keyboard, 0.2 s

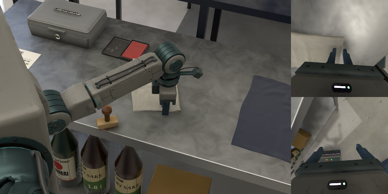R 463 939 514, 0 100 0, 42 0 -91, 110. L 88 962 975, 0 100 6, 2 6 -100, 22. Camera 975, 2 69 73, 100 -3 0

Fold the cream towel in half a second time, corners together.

L> r3
